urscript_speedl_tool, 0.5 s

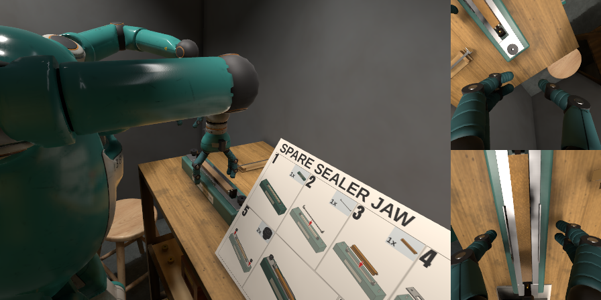R -12 431 735, 0 100 0, 88 0 48, 98, tips 0 -58 146, 12 57 147, -12 57 147. L -115 328 922, 0 100 0, -99 0 16, 40, tips 0 29 145, 12 -28 147, -12 -28 147. Base. Camera 486, 2 42 91, 100 -5 0

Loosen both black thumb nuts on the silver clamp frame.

speedl(in_tool([-0.002, 0.002, -0.053, 0.00, 0.00, 0.00]), a=5) # right
rq_move(56) # right
set_thumb([0.000, 0.000, 0.000]) # right
set_index([0.000, 0.000, 0.000]) # right
set_middle([0.000, 0.000, 0.000]) # right
speedl(in_tool([0.000, 0.000, 0.000, 0.00, 0.00, 0.00]), a=5) # left
rq_move(174) # left
set_thumb([0.000, 0.000, 0.000]) # left
set_index([0.000, 0.000, 0.000]) # left
set_middle([0.000, 0.000, 0.000]) # left
set_base([0.000, 0.000, 0.000])
